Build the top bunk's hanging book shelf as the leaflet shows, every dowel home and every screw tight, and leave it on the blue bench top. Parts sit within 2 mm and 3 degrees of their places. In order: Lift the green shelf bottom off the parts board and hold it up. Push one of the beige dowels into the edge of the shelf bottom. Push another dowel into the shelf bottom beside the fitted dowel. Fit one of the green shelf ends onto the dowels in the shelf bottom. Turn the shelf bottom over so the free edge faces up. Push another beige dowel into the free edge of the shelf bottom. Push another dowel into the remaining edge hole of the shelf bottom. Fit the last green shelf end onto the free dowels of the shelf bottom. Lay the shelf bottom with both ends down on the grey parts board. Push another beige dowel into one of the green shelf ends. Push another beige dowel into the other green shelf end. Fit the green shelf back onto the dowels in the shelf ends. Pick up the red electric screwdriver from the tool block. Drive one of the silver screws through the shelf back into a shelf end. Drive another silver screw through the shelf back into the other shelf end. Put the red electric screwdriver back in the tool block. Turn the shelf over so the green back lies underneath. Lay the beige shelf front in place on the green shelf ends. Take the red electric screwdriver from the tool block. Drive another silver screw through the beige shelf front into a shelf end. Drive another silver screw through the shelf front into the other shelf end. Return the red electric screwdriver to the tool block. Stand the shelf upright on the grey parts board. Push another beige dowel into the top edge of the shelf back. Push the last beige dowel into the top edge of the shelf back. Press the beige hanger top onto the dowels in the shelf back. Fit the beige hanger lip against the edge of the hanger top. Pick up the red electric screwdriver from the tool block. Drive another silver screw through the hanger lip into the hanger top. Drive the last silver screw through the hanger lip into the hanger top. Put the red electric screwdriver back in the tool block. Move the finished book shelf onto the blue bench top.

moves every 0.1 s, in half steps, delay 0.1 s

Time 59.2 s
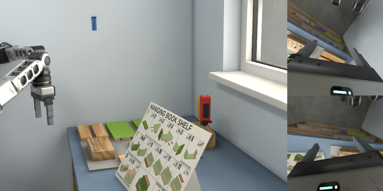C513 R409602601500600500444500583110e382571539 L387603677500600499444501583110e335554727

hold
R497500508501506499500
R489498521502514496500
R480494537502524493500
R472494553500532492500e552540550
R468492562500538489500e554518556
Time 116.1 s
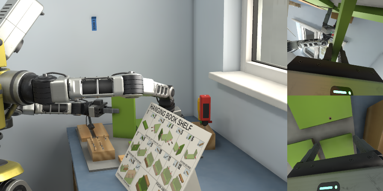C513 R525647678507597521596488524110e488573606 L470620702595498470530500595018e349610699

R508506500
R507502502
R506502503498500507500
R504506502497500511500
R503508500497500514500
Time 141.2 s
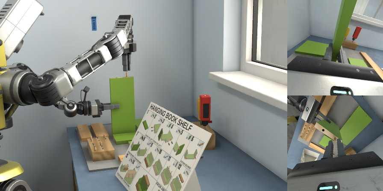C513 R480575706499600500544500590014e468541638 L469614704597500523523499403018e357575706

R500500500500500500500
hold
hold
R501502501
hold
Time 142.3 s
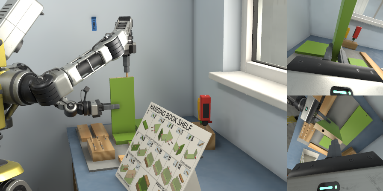C513 R479577706500600501544499590000e469542637 L469614704597500523523499403018e357575706

R504544499
R504552499
R504558499e513516493
R506562500e510516493
R510560502
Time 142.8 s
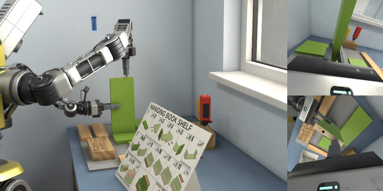C513 R479579705500600503544498590000e471542635 L469614704597500524524499403018e357575705

R510558502
R510546502
R505506506499500501514 L504504504497500500500
R503506506500500500505
hold
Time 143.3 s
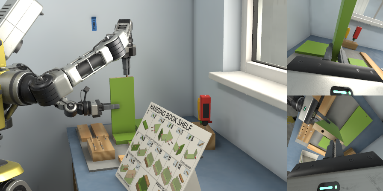C513 R480579706501600503544497590001e471542635 L469614704597500524524498403018e357575706

hold
hold
hold
hold
hold
hold
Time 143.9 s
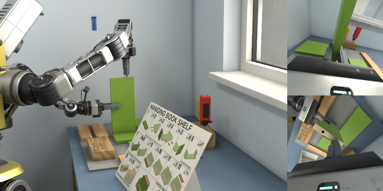C513 R479579706500600503544497590000e471542635 L469614704597500524524499403018e357575706

R499496493
R494490481499500501522
R483514458
R471548437 L503504500500500500500
R466570425
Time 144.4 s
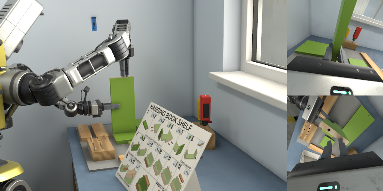C513 R476582698501600503544497590022e476543626 L469614704597500524524499403018e357575706

R466580425
R466576428497500503500 L501504501
R465572426e524524437
R468572426
R468570426499500501500
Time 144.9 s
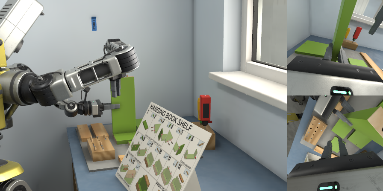C513 R466602678500600502544499590022e485551607 L469614705597500524524498403018e357575706

R468572426
R466572428497500500500
R466572428
R468570429
R469570428499500501500
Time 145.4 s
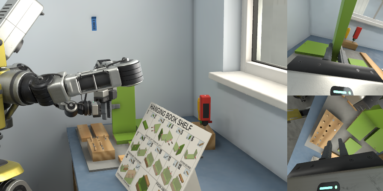C513 R457622658500600501544499590022e488561592 L469614705597500524524498403018e357575706

R469568434
R479560454499500501500
R488548475
R495528491
hold
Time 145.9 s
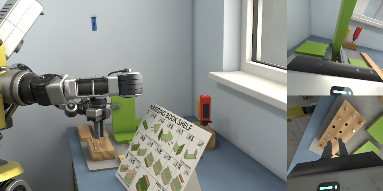C513 R452636647499600500544500590022e488567586 L469614705597500524524498403018e357575706

hold
hold
hold
hold
hold
hold
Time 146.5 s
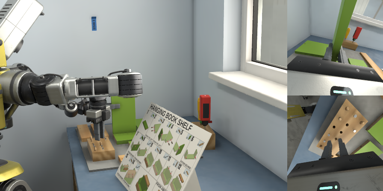C513 R452636647499600500544500590022e488567586 L469614705597500524524498403018e357575706

hold
R503512500
R504524502e500496508
R504528502
R503522503
R501514501
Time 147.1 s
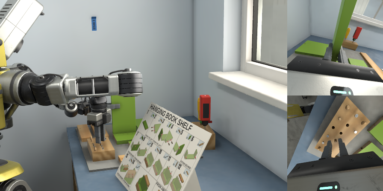C513 R453640647499600500544501590022e488567587 L469614705597500524524498403018e357575706

hold
hold
R500500500500500500478
hold
hold
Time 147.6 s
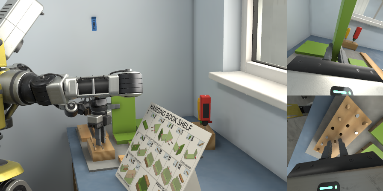C513 R453641648499600500544500590008e488567587 L469614705597500524524499403018e357575706

hold
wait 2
R501498499
R500480500
R501460501
R503448506
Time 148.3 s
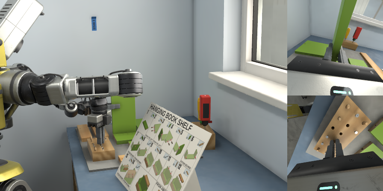C513 R453638648499600500544500590006e488567586 L469614705597500524524499403018e357575706

R504444513
R510438534
R515432554
R517428569
R518426573e493452561
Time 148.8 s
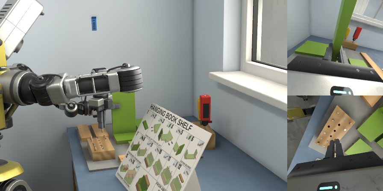C513 R455621656499600500544501590006e487560594 L469614705597500524524499403018e357575706

R518424573
R520424572
R520424572
R518424573
R518424573
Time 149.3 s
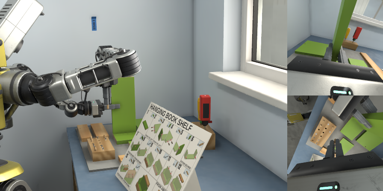C513 R460600676499600500544501590006e484549610 L469614705597500524524499403018e357575706

R520424572500500497500
R520424572e465460562
R518424573e458460566
R520426572
R517434566
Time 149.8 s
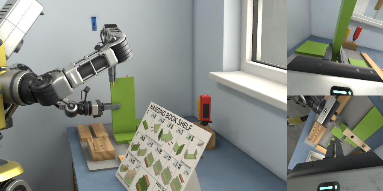C513 R465582693500600499544501590006e476541624 L469614705597500524524499403018e357575705

R514466547
R509496527
R508508512
hold
hold
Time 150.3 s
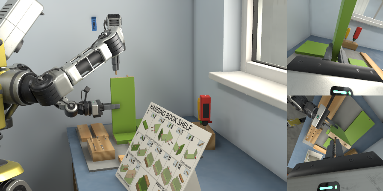C513 R468574704500600500544500590006e469538635 L469614705597500524524499403018e357575706

R500500500
hold
hold
hold
hold
R500510500
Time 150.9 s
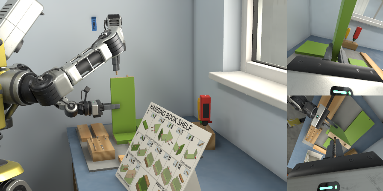C513 R468574704500600500544500590006e469538635 L469614705597500524524499403018e357575706

R499518499501500501500
R500518500
R500514500
R501514501
R503514500
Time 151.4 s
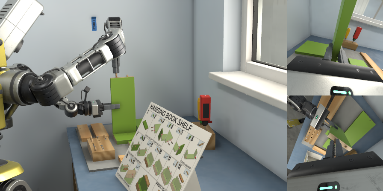C513 R467577704500600500544500590006e470540634 L469614705597500524524499403018e357575705

R503520500
R500524500
R500522500
R501518501499500501514
R503514500497500500508
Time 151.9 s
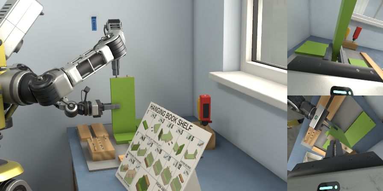C513 R467579704500600501544499590007e471541633 L469614704597500524524499403018e357575705

hold
hold
hold
hold
R501498501
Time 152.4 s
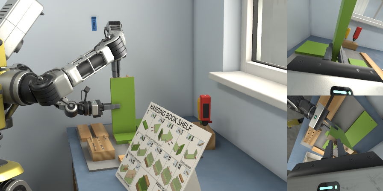C513 R467581704500600500544500590014e471541633 L469614705597500524524499403018e357575706

R501488501
R500476500
R500472500
R500476500
R500486500
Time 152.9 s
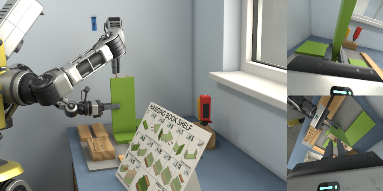C513 R468576704500600500544500590014e470539634 L469614705597500524524499403018e357575706

hold
hold
R501500501500500500486
hold
hold
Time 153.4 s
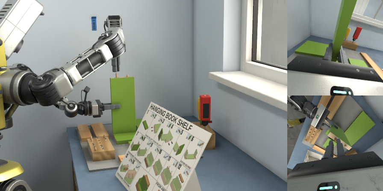C513 R468575704500600500544500590000e470539634 L469614705597500524524499403018e357575706

hold
hold
hold
hold
hold
R500502500
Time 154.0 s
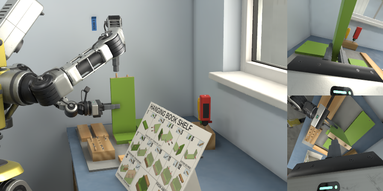C513 R468575704500600500544500590000e470539634 L469614705597500524524499403018e357575706

R500512500
R501522499
R503528500
R503532500
R504542499
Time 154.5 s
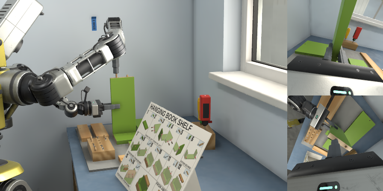C513 R467577703500600501544499590000e471540634 L469614705597500524524499403018e357576705

R506550500
R506558500e510516496
R506562500496500501500
R507558499
R506556500
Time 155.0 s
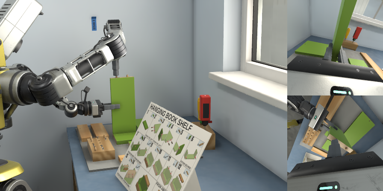C513 R467579703500600504544496590000e472540632 L469614704597500524524499403018e357576705

R506544500
R506532500
R504520502
R503512503
R503510503
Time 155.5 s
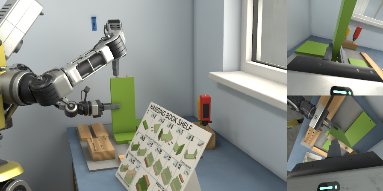C513 R467579704500600501544499590000e471540633 L469614705597500524524499403018e357575705

R501510501 L500504500
hold
hold
hold
R506486497
R512468489500504500540
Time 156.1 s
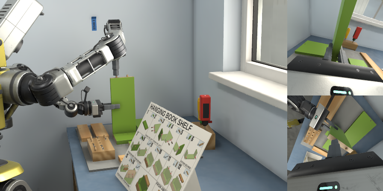C513 R468578703500600500544500590000e471540633 L469614705597500524524499403018e357575706

R530474464504514499540
R551498437506522500540
R564514422507526499540
R563518420507528499540e542518407
R558528425507528499530e535524411
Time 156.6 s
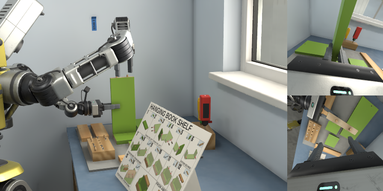C513 R480577687501600506561495579096e480542615 L469614705597500524524499403018e357575706

R555540430508530500500e530534418
R546562444507532502500e524544426
R534580460507532502500e520546439
R521594478507530502500e515546454
R510600488507528502500e511544465
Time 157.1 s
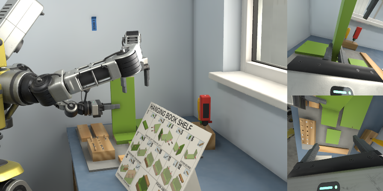C513 R491595674503599513581490558110e486553596 L469614705597500524524499403018e357575706

R506602495507526502500e508540473
R506602497510526502500e505534476
R506602497510528502500
R504600496507526502500
R504596496507524502500
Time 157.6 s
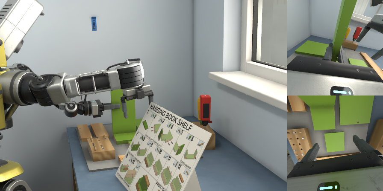C513 R493623673505598519593488535110e488563591 L469614705597500524524499403018e357575706

R504590496507522502500
R503574497504514502500
R501554499
R500528500
hold
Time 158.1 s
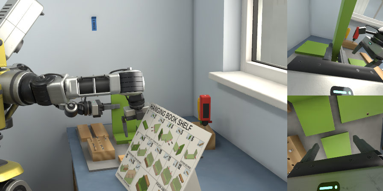C513 R493640672507598521596488525110e488567591 L469614705597500524524499403018e357575706

hold
hold
hold
hold
hold
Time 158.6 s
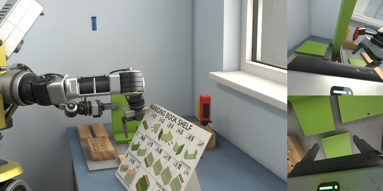C513 R493640672507598521596488525110e488567591 L469614705597500524524499403018e357575706

hold
R500516503
R498532504
R497536503
R499530501501502499500
R504522502
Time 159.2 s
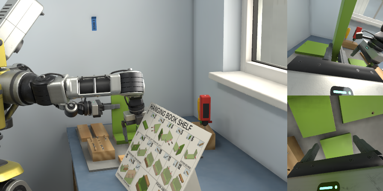C513 R493645673507597521596488525110e488568593 L469614705597500524524499403018e357575706

R506514500
R507506502
R507502502500500503500
R506504503498500507500
R504506502497500511500
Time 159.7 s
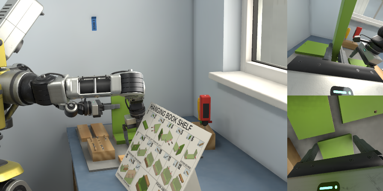C513 R494648673506597522596489524110e488569594 L469614705597500524524499403018e357575706

R500508500497498514500
R500508500495498513500
R500510500491500508500
R500512500487502504500
R500516500483500499500
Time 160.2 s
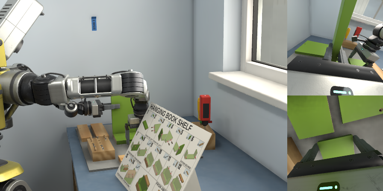C513 R494649673497598518597498525110e489569597 L469614705597500524524499403018e357575706

R500516500480500496500
R501512501482500495500
R500512500485500495500
R500508500490500495500
R501506499496500498488
